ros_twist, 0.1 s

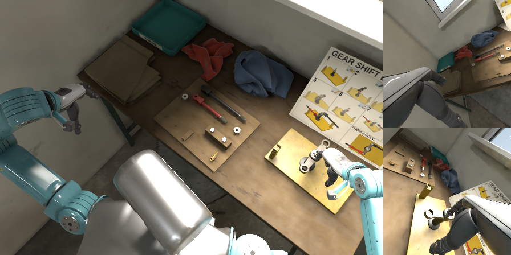R 442 -434 952, 1 0 -100, 92 38 1, 50, tips 15 -1 125, 14 85 126, 7 44 74. L 377 278 1161, 0 0 -100, -100 0 0, 96, tips 15 12 123, 21 -106 124, 4 -106 125. Base. Camera 76 -144 1830, 43 16 -89, 24 -97 -5

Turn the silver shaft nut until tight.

right_twist: {linear: {x: 0.040, y: 0.012, z: -0.003}, angular: {x: 0.00, y: 0.00, z: 0.00}}
right_gripper: {position: 0.052}
right_thumb: {thumb_x: 0.000, thumb_y: 0.000, thumb_z: 0.000}
right_index: {index_x: 0.012, index_y: 0.022, index_z: 0.000}
right_middle: {middle_x: 0.000, middle_y: 0.000, middle_z: 0.000}
left_twist: {linear: {x: 0.000, y: 0.000, z: 0.000}, angular: {x: 0.00, y: 0.00, z: 0.00}}
left_gripper: {position: 0.096}
left_thumb: {thumb_x: 0.000, thumb_y: 0.000, thumb_z: 0.000}
left_index: {index_x: 0.000, index_y: 0.000, index_z: 0.000}
left_middle: {middle_x: 0.000, middle_y: 0.000, middle_z: 0.000}
cmd_vel: {linear: {x: 0.000, y: 0.000}, angular: {z: 0.00}}
